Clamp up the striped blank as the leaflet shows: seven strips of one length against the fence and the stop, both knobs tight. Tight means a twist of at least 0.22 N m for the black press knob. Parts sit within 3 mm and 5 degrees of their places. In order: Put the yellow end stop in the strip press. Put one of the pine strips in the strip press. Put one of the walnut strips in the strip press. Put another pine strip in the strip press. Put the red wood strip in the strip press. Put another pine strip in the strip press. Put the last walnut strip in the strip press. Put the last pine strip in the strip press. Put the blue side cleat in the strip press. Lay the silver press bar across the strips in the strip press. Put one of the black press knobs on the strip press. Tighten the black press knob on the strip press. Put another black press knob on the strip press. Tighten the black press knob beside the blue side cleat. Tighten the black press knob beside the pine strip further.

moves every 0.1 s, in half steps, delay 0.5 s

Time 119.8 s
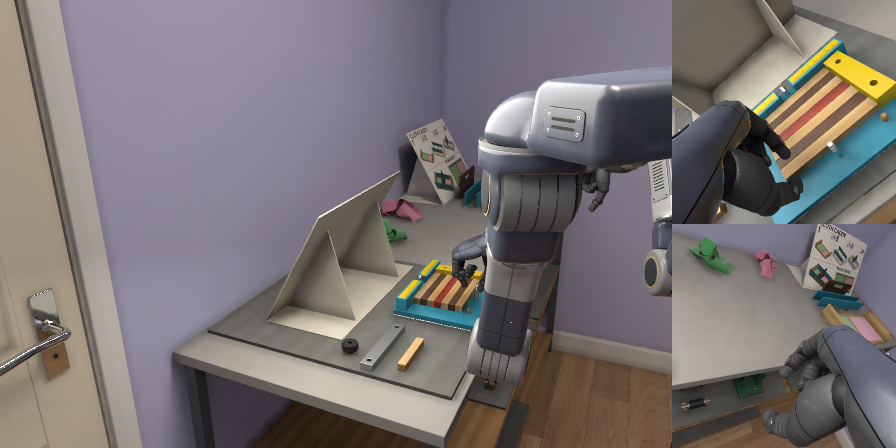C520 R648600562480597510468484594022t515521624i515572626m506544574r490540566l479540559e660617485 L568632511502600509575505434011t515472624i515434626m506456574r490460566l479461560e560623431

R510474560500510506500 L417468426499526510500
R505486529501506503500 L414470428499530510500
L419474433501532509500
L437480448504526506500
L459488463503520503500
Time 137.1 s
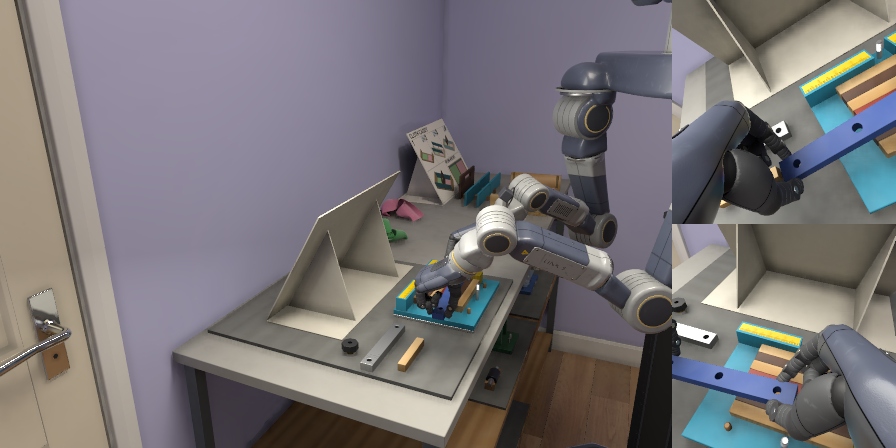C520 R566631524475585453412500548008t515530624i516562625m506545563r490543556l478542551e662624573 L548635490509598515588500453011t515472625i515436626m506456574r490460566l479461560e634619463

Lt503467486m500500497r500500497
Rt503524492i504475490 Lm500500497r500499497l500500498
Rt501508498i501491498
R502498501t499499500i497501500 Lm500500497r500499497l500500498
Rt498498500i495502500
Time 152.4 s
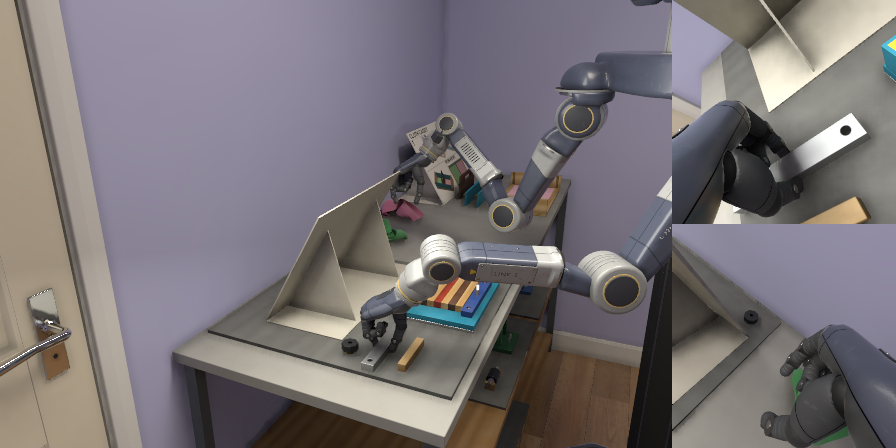C520 R547613617494596474403500523026t515518625i515575625m506543574r490540566l479539560e612617585 L519649482499600500588501453010t516471624i516437625m506457570r490460562l479461556e618609462

L557444565502558501500
L564462574502570501500m500499498r499499499l500499499
L564476574502572501500
L564480574502572501500
L567478572503572499500m500499499r500499499l500500499
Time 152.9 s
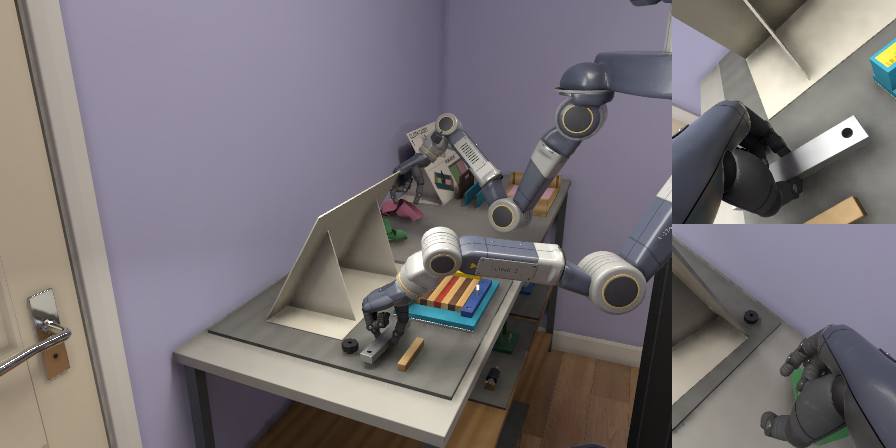C520 R547614617494596474403500523026t515518625i515575625m506543574r490540566l479539560e612617585 L521644484499600500585500447009t515471624i516437625m506456566r491460558l479460553e617609462

L568478575503572499500
L565480576502572501500
L567482579502572501500
L565486576503570499500
L552500559503556499500
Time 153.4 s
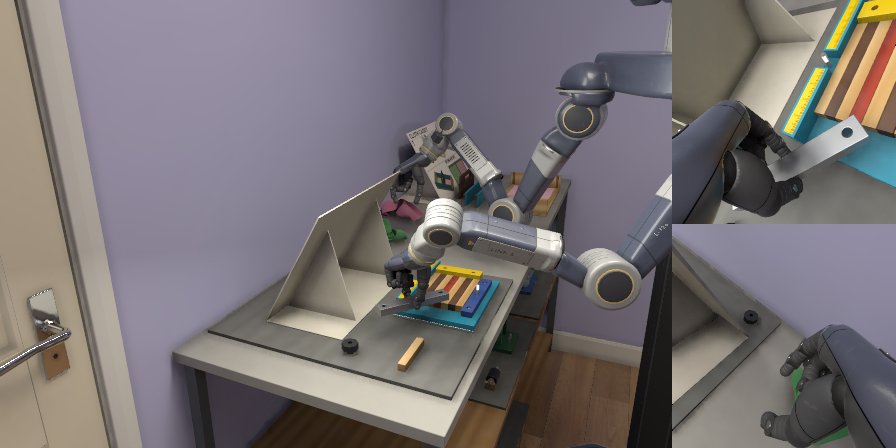C520 R547613617494596474403500523026t515518625i515575625m506543574r490540566l479539560e612617585 L538634504499600501537502407010t515471624i516437625m506455563r490458557l478458552e616608464

L537512540503540499500
L521510520500522500500
hold
hold
hold
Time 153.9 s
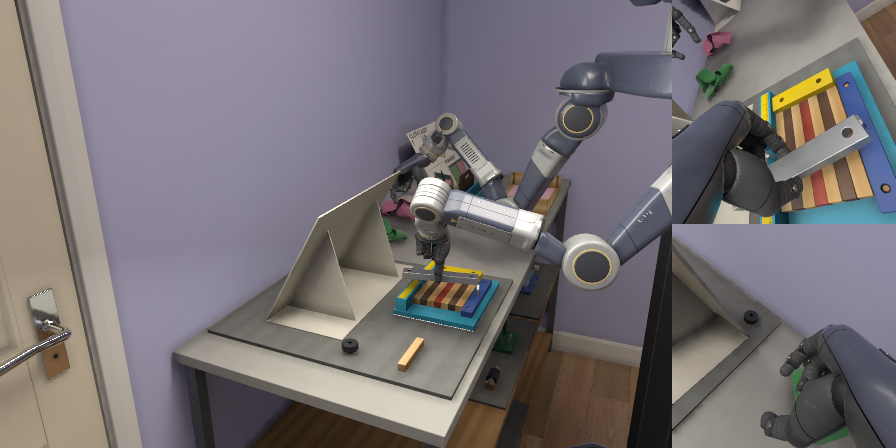C520 R547614617494596474403500523026t515518625i515575625m506543574r490540566l479539560e612617585 L556630525500600503470503405010t515471624i516437625m506455562r490458556l478458551e611602472

L503498499
L502502501499496497500t505467486r500499500
L502508501496494499500
L500510500496496499500
L503510499
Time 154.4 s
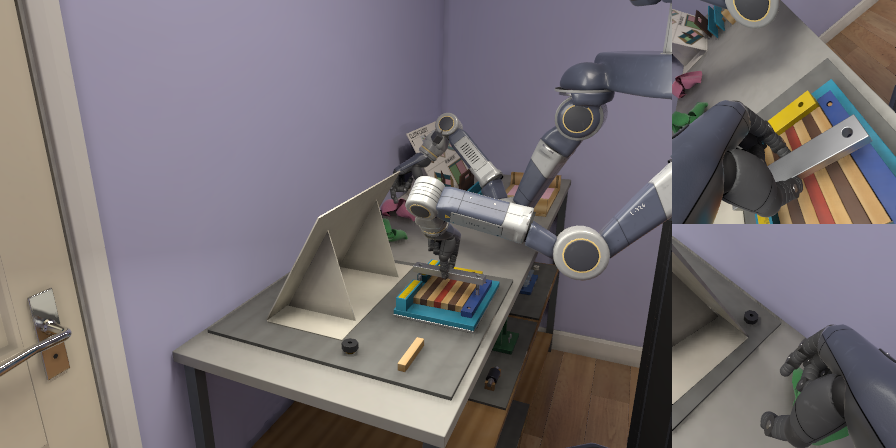C520 R547613617494596474403500523026t515518625i515575625m506543574r490540566l479539560e612617585 L560632531501600503452503412010t515471624i516437625m506455562r490458556l478458551e609600475

L503508499
L503512499
L503498499
hold
hold
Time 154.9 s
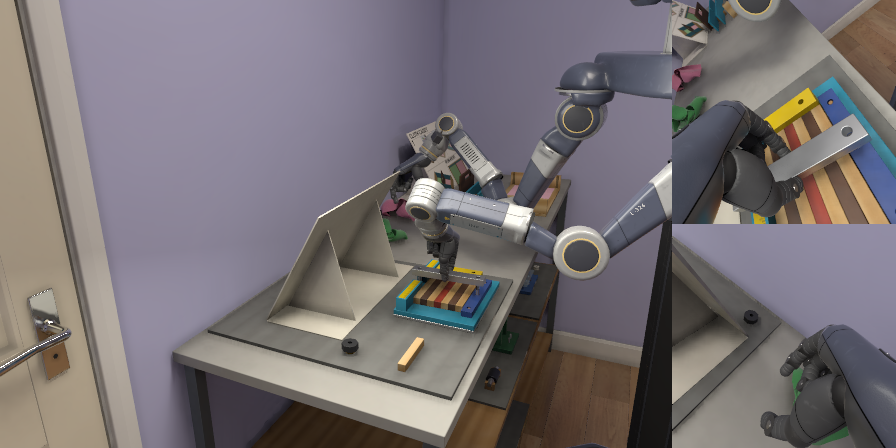C520 R547614617494596474403500523026t515518625i515575625m506543574r490540566l479539560e612617585 L560634531502600501455502411010t516471624i516437625m506455562r490457556l478458551e609600475

hold
hold
hold
L503492497
L503488497
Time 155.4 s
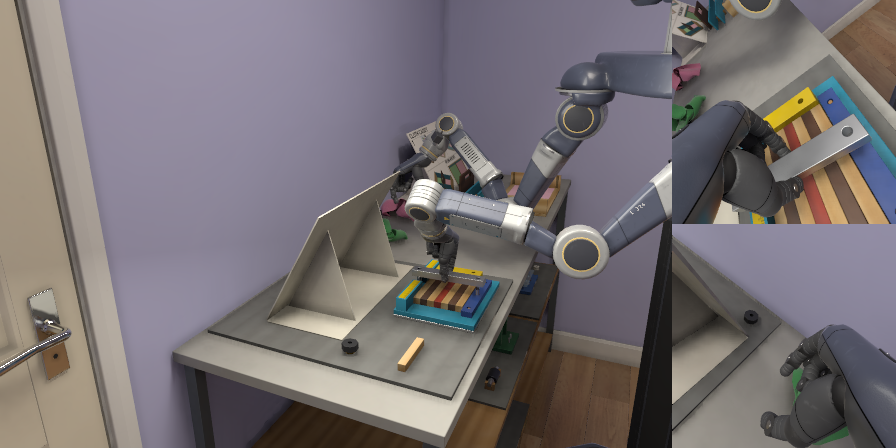C520 R547614617494596474403500523026t515518625i515575625m506543574r490540566l479539560e612617585 L560634531502600501455502411010t516471624i516437625m506455562r490457556l478458551e609600475

L503488499
L503494499
hold
Lt505467486
hold
L504500501499502502500
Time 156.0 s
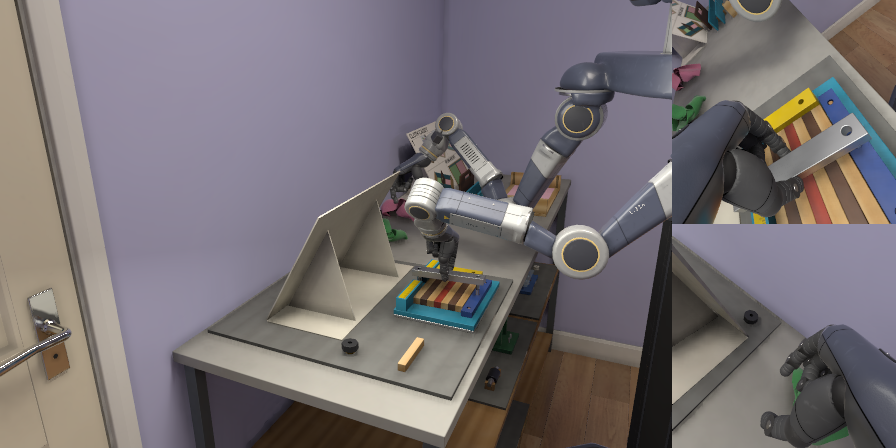C520 R547614617494596474403500523026t515518625i515575625m506543574r490540566l479539560e612617585 L560633531502600501455502411010t516471624i516437625m506455562r490457556l478458551e609600475

L505502504501504504500
L506506502
L506510500
L503510497
L503512497
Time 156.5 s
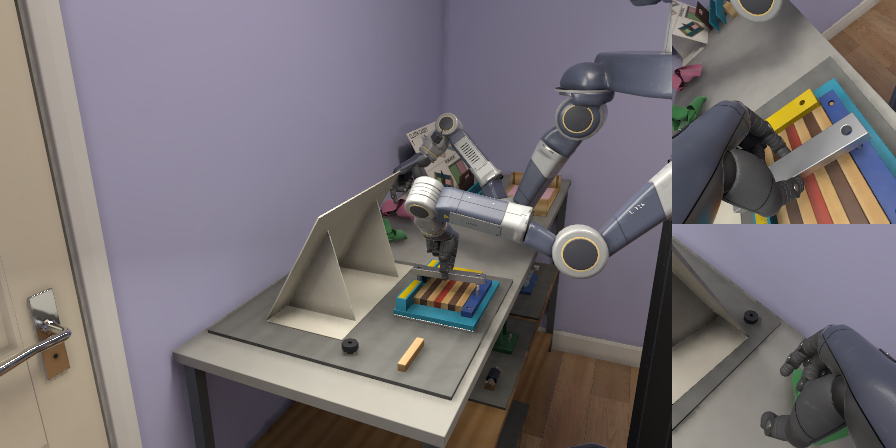C520 R547614617494596474403500523026t515518625i515575625m506543574r490540566l479539560e612617585 L560632531502600501455502411010t516471624i516437625m506455562r490457556l478458551e609599475

L503514499
L503498499
hold
hold
hold
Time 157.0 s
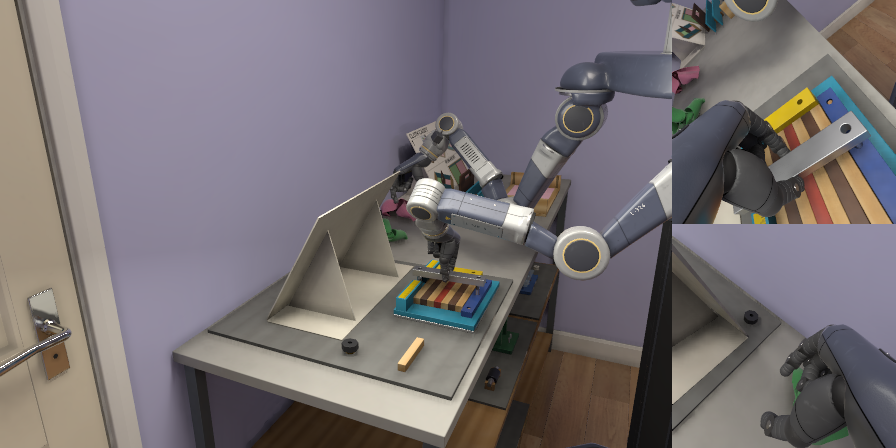C520 R547613617494596474403500523026t515518625i515575625m506543574r490540566l479539560e612617585 L560634532500600501453501412010t517471624i516437625m506455562r490457556l478458551e610600475

hold
hold
L503492497
L503488497
L503488499
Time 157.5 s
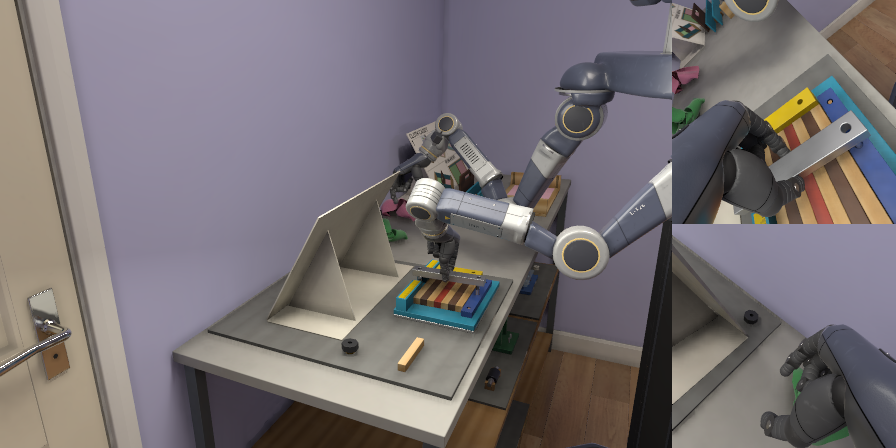C520 R547614617494596474403500523026t515518625i515575625m506543574r490540566l479539560e612617585 L560634532501600501453501412010t517471624i516437625m506455562r490457556l478458551e610600476

hold
L503496499
hold
hold
L503502499500504500500
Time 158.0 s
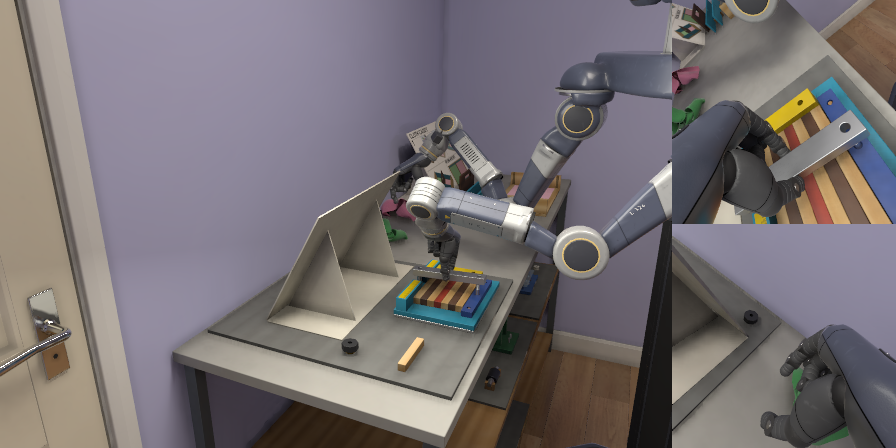C520 R547614617494596474403500523026t515518625i515575625m506543574r490540566l479539560e612617585 L560633532501600501453501412010t517471624i516437625m506455562r490457556l478458551e610600476

L503506499501508503500
L503508499501506503500
L503508499
L503508499
L504508499
L503508499
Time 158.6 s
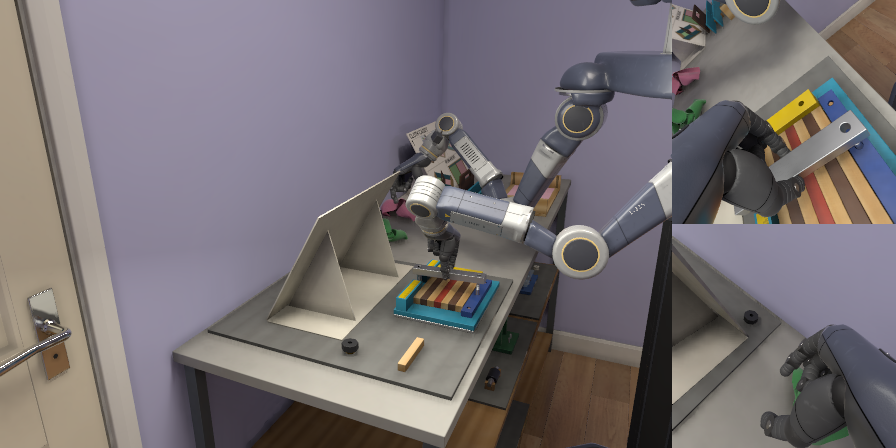C520 R547613617494596474403500523026t515518625i515575625m506543574r490540566l479539560e612617585 L560633532501600501452501412010t517471624i516437625m506455562r490457556l478458551e609600476

L502508501
L502508501
L503508499
L503508499
L503508499
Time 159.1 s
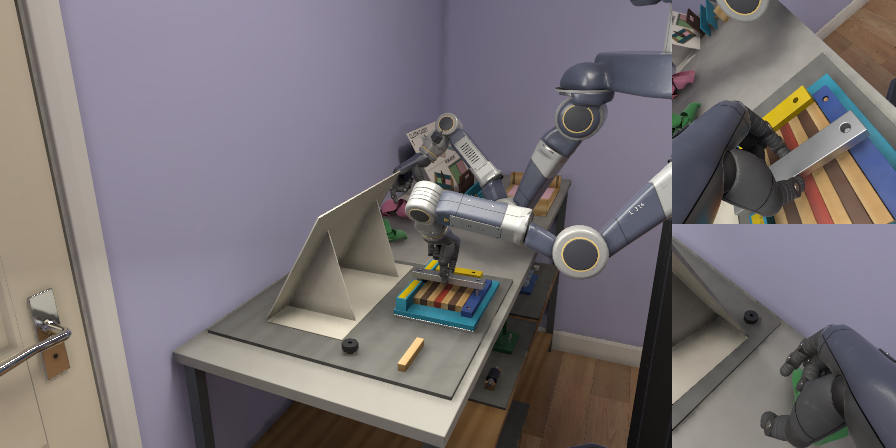C520 R547614617494596474403500523026t515518625i515575625m506543574r490540566l479539560e612617585 L560636532500600501450501413010t517471624i516437625m506455562r490457556l478458551e610600476

L503508499
L503506499
hold
L503504499t502467486
hold
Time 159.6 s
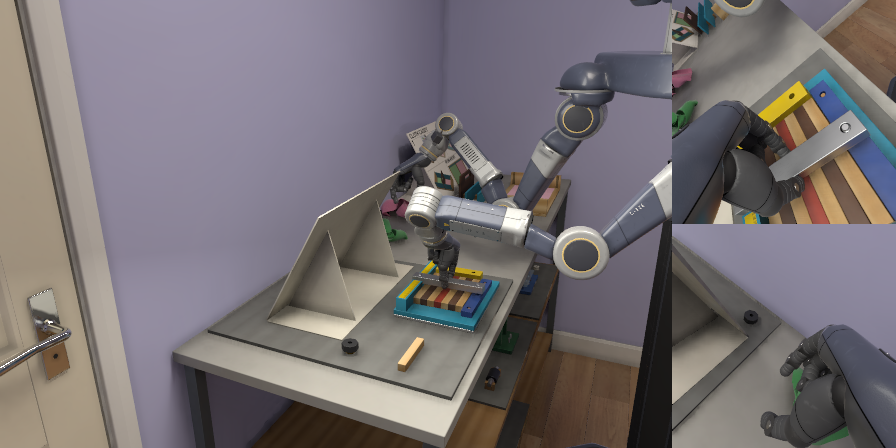C520 R547614617494596474403500523026t515518625i515575625m506543574r490540566l479539560e612617585 L560639532500600501450501413010t517471624i516437625m506455562r490457556l478458551e610600476

hold
L503498499
hold
hold
hold
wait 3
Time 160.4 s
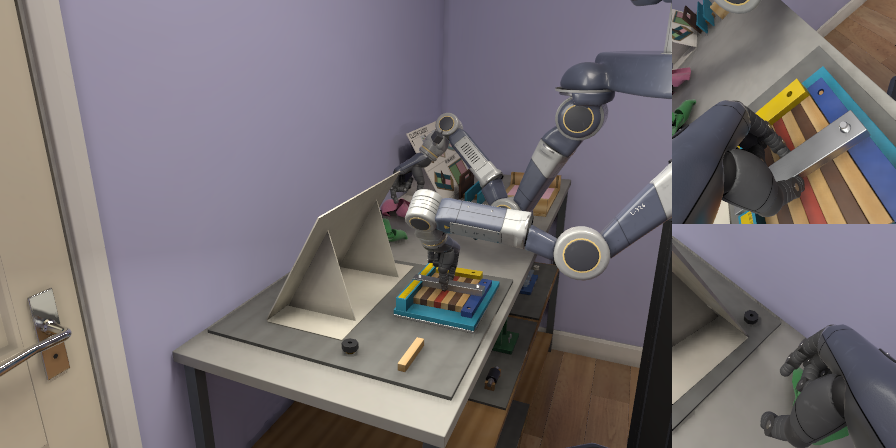C520 R547614617494596474403500523026t515518625i515575625m506543574r490540566l479539560e612617585 L560640532500600501450501413010t517471624i516437625m506455562r490457556l478458551e610600476

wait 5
Lt502473490i504526489
L503500499t500489497i501511497
L503502497t500501500i500499500
Lt500502500i501498500
Lt501503500i501497500
Lt500504500i500496500
Lt499508500i500491500m500501505r500500503l500501501
Lt498509500i499491500m500501506r500503506l501502505
Lt498508500i499492500m500500506r500502504l500501504
Lt498506500m500500506r500502505l500500505
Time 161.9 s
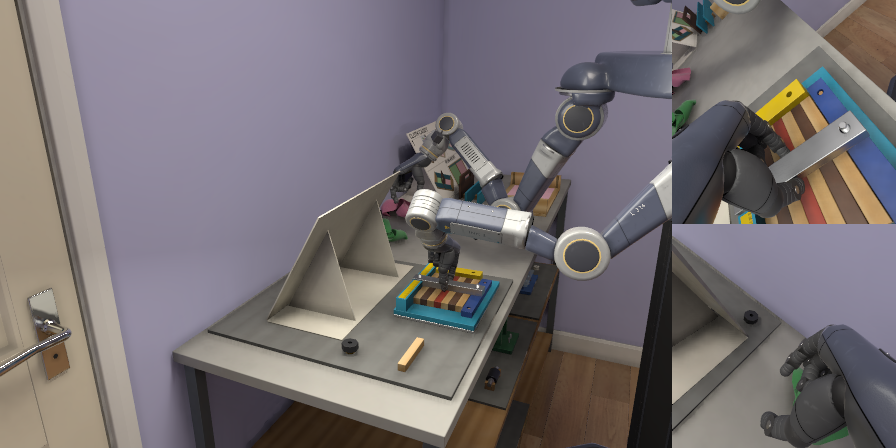C520 R547613617494596474403500523026t515518625i515575625m506543574r490540566l479539560e612617585 L560640532500600502450501413013t517473624i516435626m506455562r490457556l478458551e610601476

Lm500501505r500501505l500501504
Lt499497500i500503499m500501504l501501504
Lt501488499i501511499m500501500r500500501l501500501
Lt501478496i502520496m500500497r500500497l501499498
L503500499t502472492i503525493
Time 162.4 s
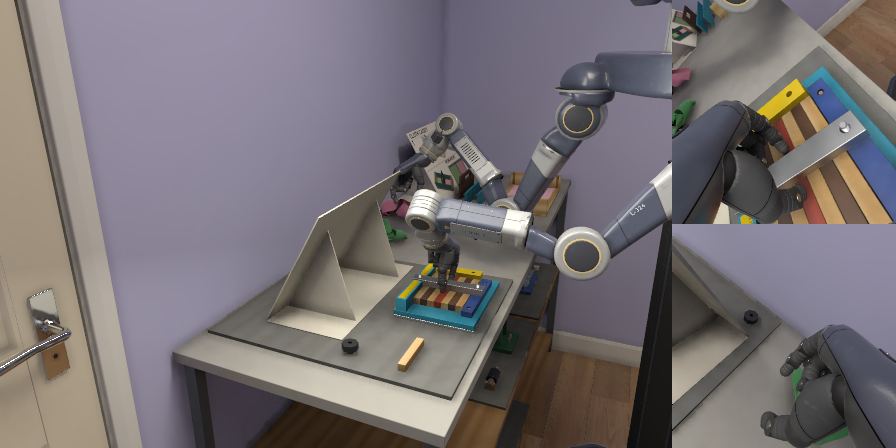C520 R547613617494596474403500523026t515518625i515575625m506543574r490540566l479539560e612617585 L560640532500600501450501413025t516480624i515425625m506456568r490459561l478460554e610601476

L504482499t499508501i499493501m500500502r500500502l500500502
L504462499t499512502i499490502m500500502r500500502l500500502
L503466499t500513502i499489502m500500502r500500502
Lt500506501i499495501m500500502r500500501l500501501
Lt500499500i500501500
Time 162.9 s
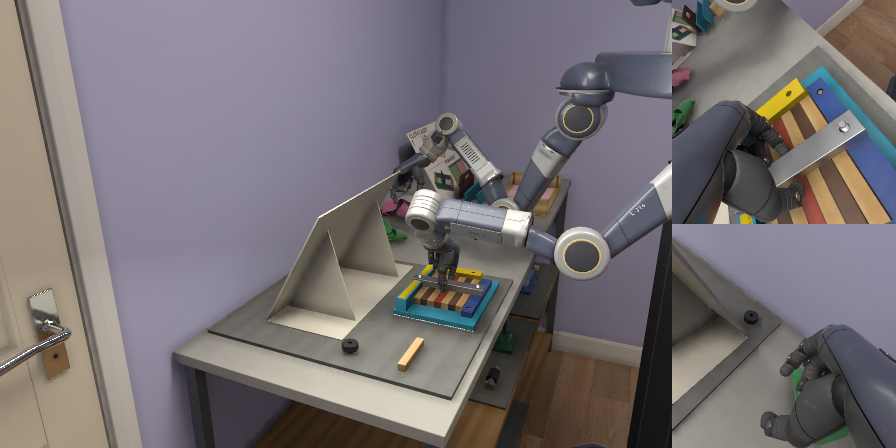C520 R547613617494596474403500523026t515518625i515575625m506543574r490540566l479539560e612617585 L560640532500600501450501413012t515472623i516434624m506457572r490460564l479460558e610601476

hold
L501496496t500500499i500499500
L493480489500488500500t500503500i500497500
L482464479500472500500
L465470465500454500500
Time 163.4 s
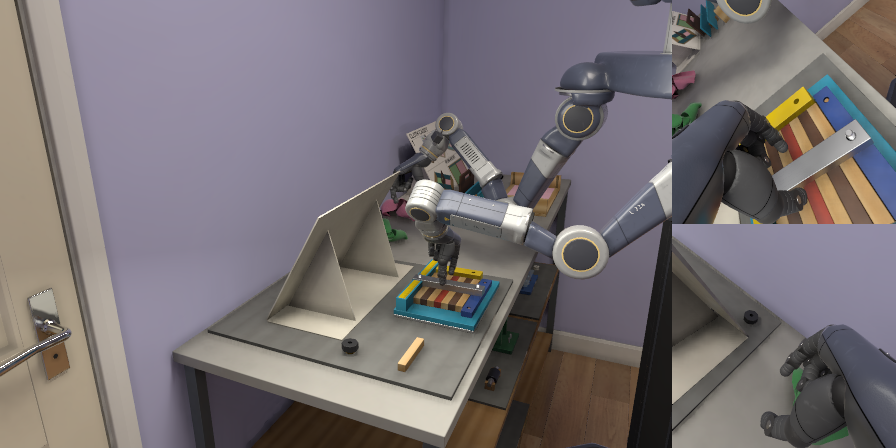C520 R547613617494596474403500523026t515518625i515575625m506543574r490540566l479539560e612617585 L560635532500600501450501413027t515483625i515424626m507457573r490460565l479461559e609600476

L448482453500438500500
L444492448500430500500
L445500448500430500500
L447504449500430500500
L447506451500430500500
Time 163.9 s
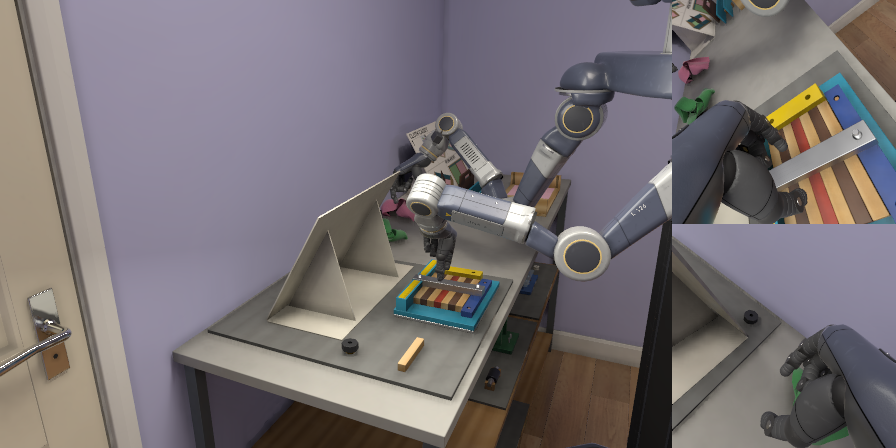C520 R547614617494596474403500523026t515518625i515575625m506543574r490540566l479539560e612617585 L557630529499600501463501407028t515483624i515423626m507457574r490460566l479461560e609600474

L447508451500430500500
L445506448499430502500
L445506448499430502500
L445508448500430500500
L443508450500430500500
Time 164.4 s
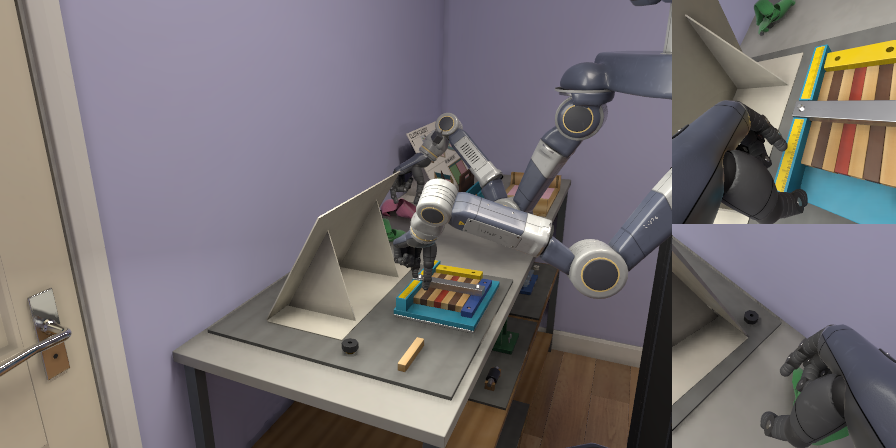C520 R547613617494596474403500523026t515518625i515575625m506543574r490540566l479539560e612617585 L541629515500600501529501404029t515483625i515423626m507457574r490460566l479461560e613605468

L442506452497430501500
L445506450497430501500
L447508449498430499500
L445510450498430499500
L445512450497432501500
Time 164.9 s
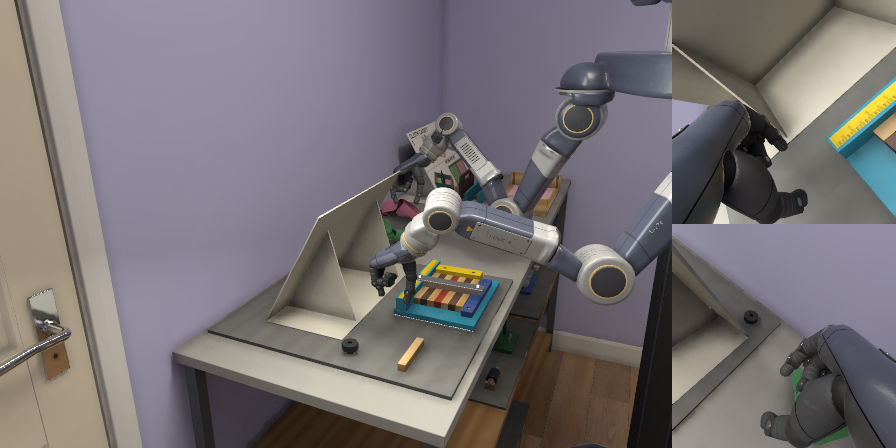C520 R547613617494596474403500523026t515518625i515575625m506543574r490540566l479539560e612617585 L525632501500600501583501444029t515483625i515423626m507457574r490460566l479461560e616607467

L454518460497444501500
L470524471499458502500
L486516485499476502500
hold
hold
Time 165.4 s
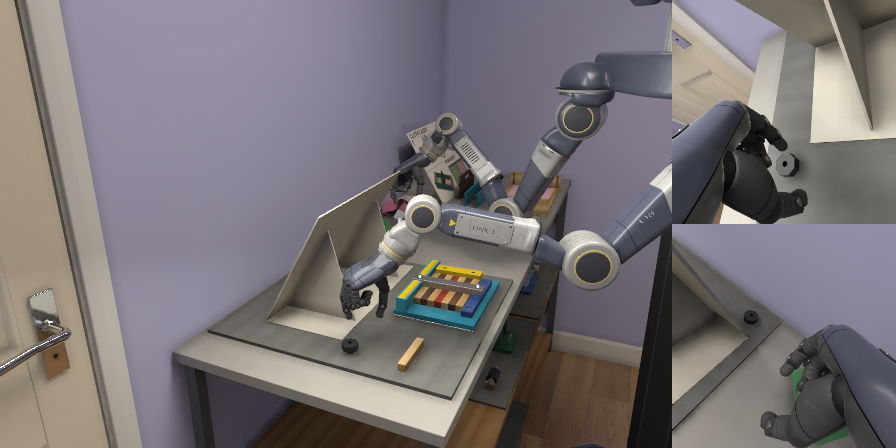C520 R547613617494596474403500523026t515518625i515575625m506543574r490540566l479539560e612617585 L508634487501600501600499508029t515483625i515423626m507457574r490460566l479461560e610601470

hold
L504520499
L505538497501498498500
L506542496
L505534497500498500500
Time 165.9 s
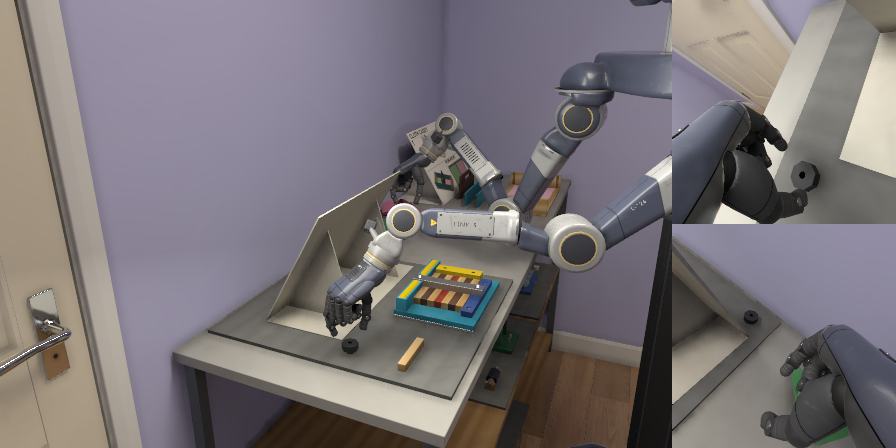C520 R547614617494596474403500523026t515518625i515575625m506543574r490540566l479539560e612617585 L502638482500600500594500534029t515484625i515423626m507457574r490460566l479461560e604594472

L505520497
L503504499
hold
hold
hold
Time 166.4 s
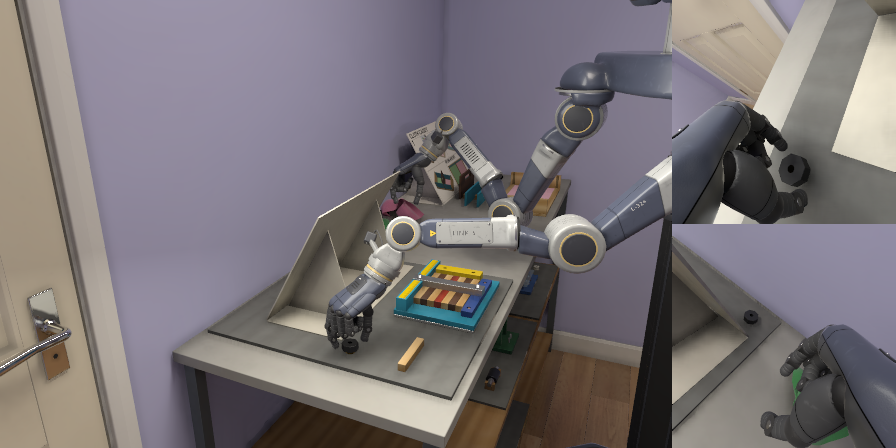C520 R547614617494596474403500523026t515518625i515575625m506543574r490540566l479539560e612617585 L502646482501600500594499535029t515483625i515423626m507457574r490460566l479461560e604594472

hold
hold
L505496497
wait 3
Lt500495500i500506500
Lt500494500i500507500
L503498499t500494500i500507500
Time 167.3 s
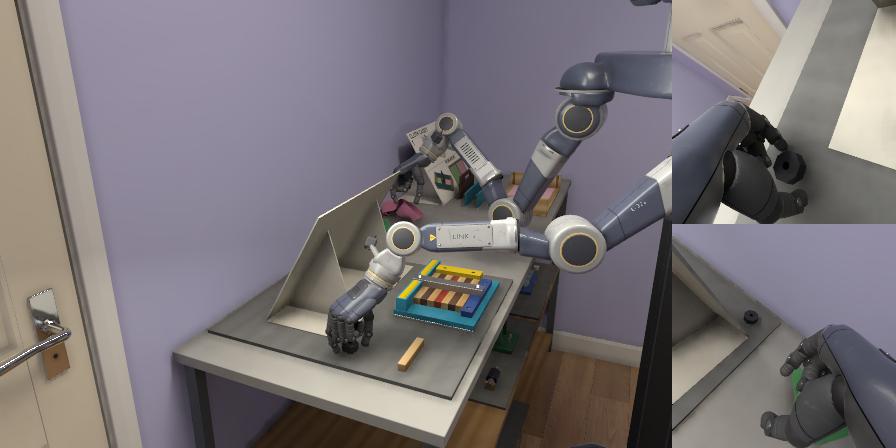C520 R547614617494596474403500523026t515518625i515575625m506543574r490540566l479539560e612617585 L503648482501600500594499535029t515484625i515423626m507457574r490460566l479461560e605594472

Lt500495500i500508500
Lt500495500i500508500
Lt500495500i500508500
Lt500497499i500505498
Lt501492498i502509497m500500498r500500499l500499499
Lt501487497i502513496m500500497r500500497l501500497
Lt501486497
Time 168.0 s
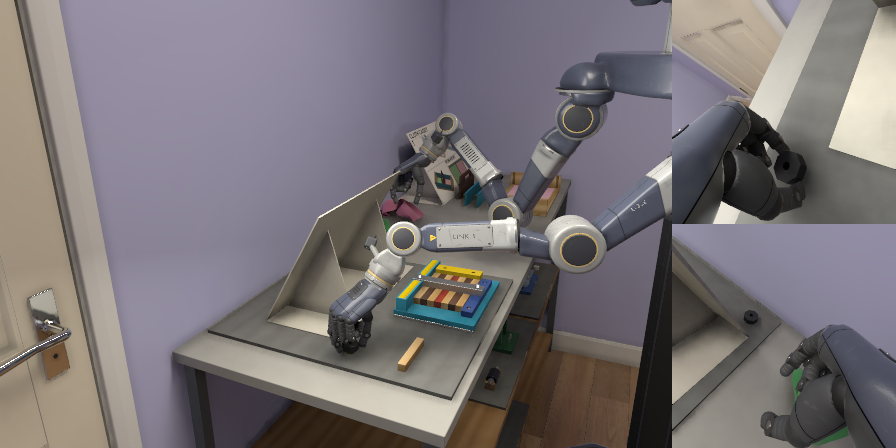C520 R547614617494596474403500523026t515518625i515575625m506543574r490540566l479539560e612617585 L503648482501600500594499535018t515477625i515431626m507457574r490460566l479461560e605594472

Lt501486497i502513497m500500497r500500497l501500497
Lm500500497r500500497l501500497
L504494499i502513496m500500497r500500497
L509472505500498500500m500500497r500500497l500500498
L517448518
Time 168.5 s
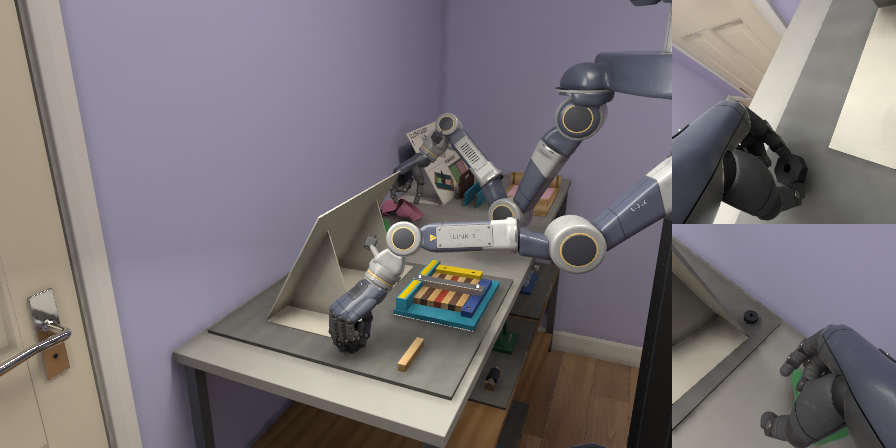C520 R547614617494596474403500523026t515518625i515575625m506543574r490540566l479539560e612617585 L503648482501600500594499535016t515476625i515435626m507457573r490460565l479461558e605595472

L534442545500496500500m500500497r500499497l500499498
L552448572500494500500
L566460587500492500500m500500497l500499498
L573474591498490499500
L573482591498490499500m500499498r499499499l500499499
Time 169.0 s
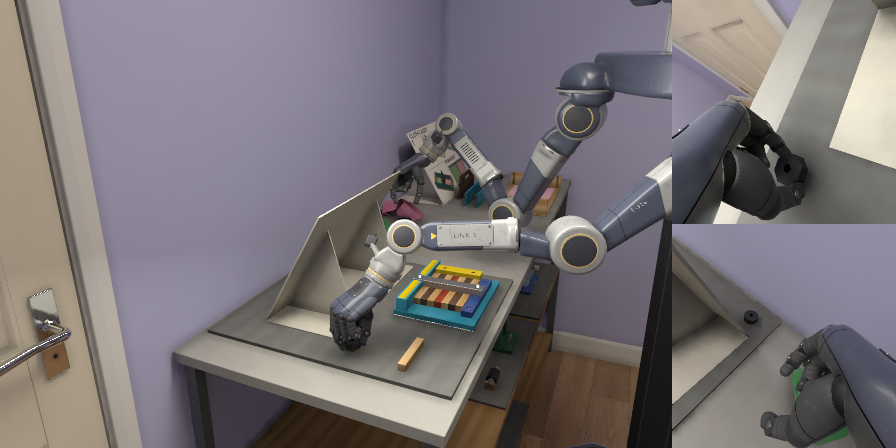C520 R547614617494596474403500523026t515518625i515575625m506543574r490540566l479539560e612617585 L503645482501600500593499536016t515476625i515435626m507457568r491460560l479461554e605595473

L572484593501492498500
L576484595501492498500
L578484595501490498500m500499499r500498499l500499499
L576488595501490498500
L571494591500492500500
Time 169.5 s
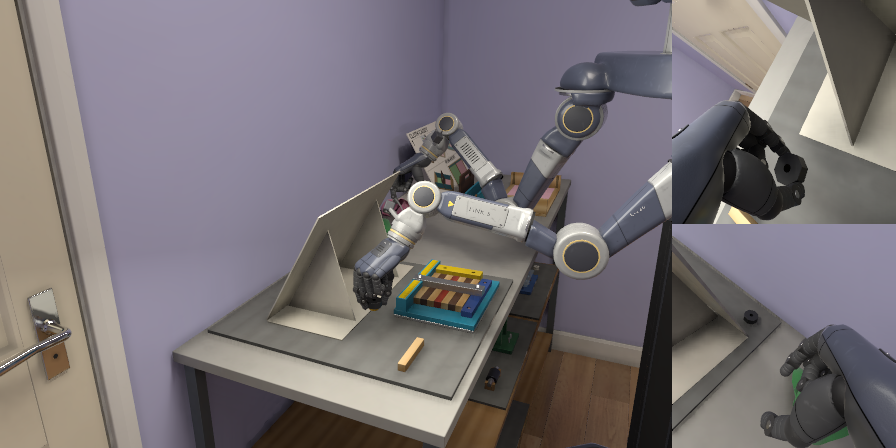C520 R547614617494596474403500523026t515518625i515575625m506543574r490540566l479539560e612617585 L517633502500600500591500542016t515476625i515435626m507456564r491459557l479460552e612601480

L555502571500494500500
L537510546
L518508521501498498500
L507502504
hold
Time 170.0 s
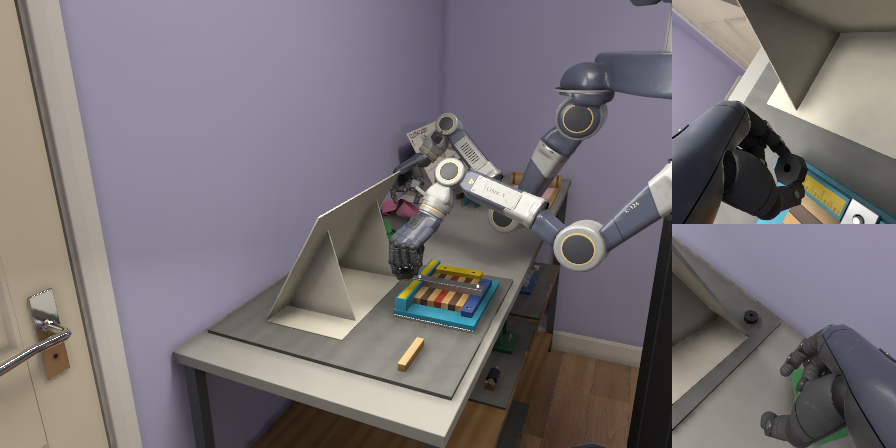C520 R547613617494596474403500523026t515518625i515575625m506543574r490540566l479539560e612617585 L538629528500600500587500550016t515476625i515435626m507455563r490457556l478458551e618603492

hold
hold
L498500499
L496504501
L498506499
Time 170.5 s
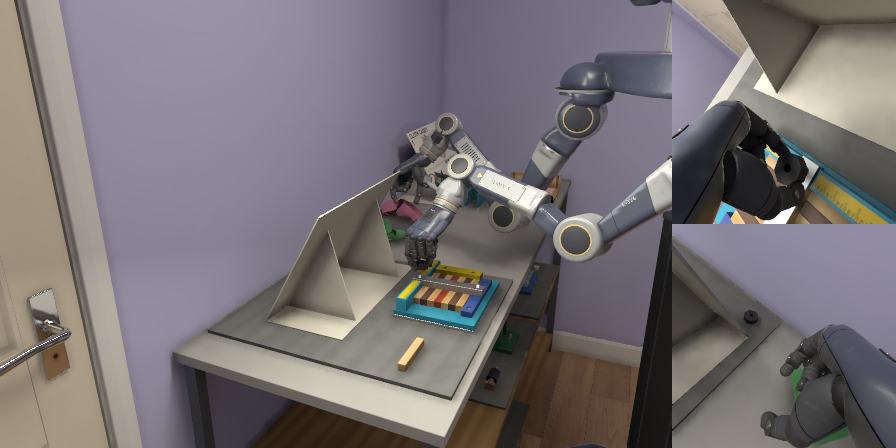C520 R547613617494596474403500523026t515518625i515575625m506543574r490540566l479539560e612617585 L546631539500600500585500553016t515476625i515435626m507455562r490457556l478458550e621602498

L503508499
L503510499
L503510499
hold
Lt503486497
hold
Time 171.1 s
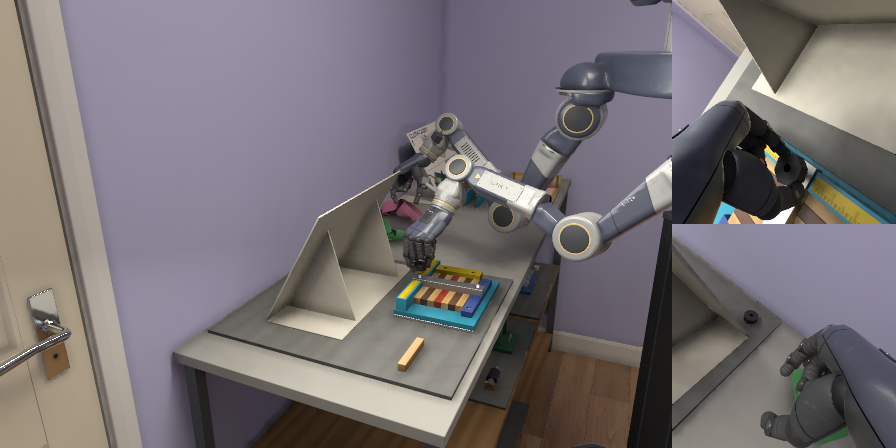C520 R547614617494596474403500523026t515518625i515575625m506543574r490540566l479539560e612617585 L545631540501600500585499552016t515476625i515435626m507455562r490457556l478458550e620601498

hold
L503500499500546500500t503480494i503519494m500500501l500500501
L503500499500594500500t504474492i504525491
L503498499502608501500t504474491
L503500499502610501500i505526490
L503500499501610503500t502474491
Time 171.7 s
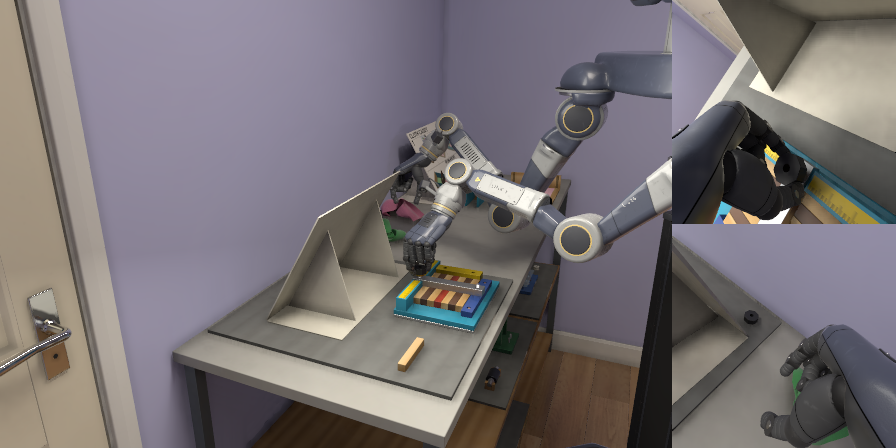C520 R547613617494596474403500523026t515518625i515575625m506543574r490540566l479539560e612617585 L545634539501600500585499552016t514476624i515435626m507455562r490457556l478458550e621602498

L503498499499610502500
L504498501500610500500
L504500501501610498500
L504500499501610498500
L505500497503606499500
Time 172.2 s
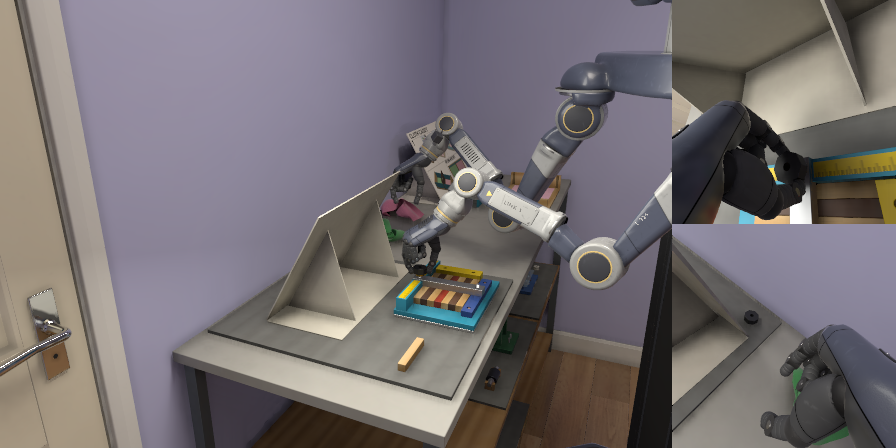C520 R547613617494596474403500523026t515518625i515575625m506543574r490540566l479539560e612617585 L545634539501600500598499479015t517474624i515434626m507455563r490457556l478458551e624611484

L506500496503588499500t505475492i500527489m500500499
L504500495500570500500
L503500497500562500500
L504500495500550500500
hold
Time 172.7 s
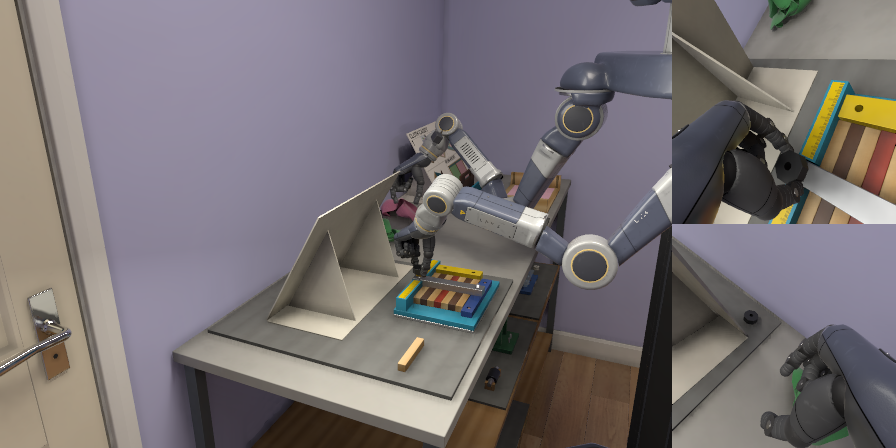C520 R547613617494596474403500523026t515518625i515575625m506543574r490540566l479539560e612617585 L545634540500600499530499405015t515474624i520434626m507455563r490457556l478458551e614604478

L504498495497506501500
hold
L504500493
hold
L504500493498500499500
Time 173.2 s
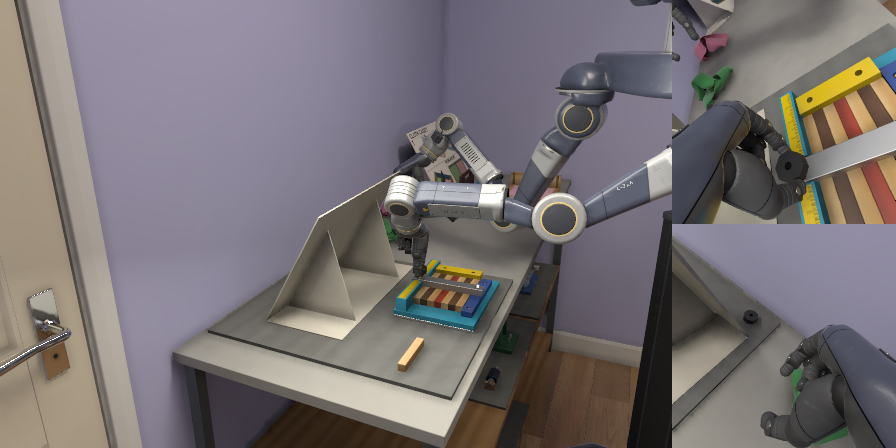C520 R547614617494596474403500523026t515518625i515575625m506543574r490540566l479539560e613617585 L545634540500600501464501407015t518474624i517434626m507455562r490457556l478458551e601584484

hold
hold
L503498497500500500500
hold
hold
hold
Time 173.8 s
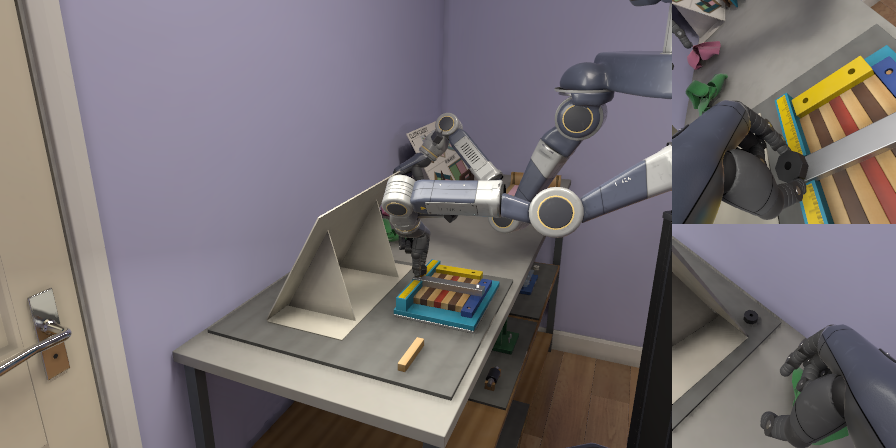C520 R547614617494596474403500523026t515518625i515575625m506543574r490540566l479539560e613617585 L545634540500600501462500408015t518474624i517434626m507455562r490457556l478458551e600583484

L503498497500500500500
hold
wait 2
L503500497496472501500t500481494i502521493
L504500495496446501500t500494499i500507499
L504500493500438500500t500501500i500499500
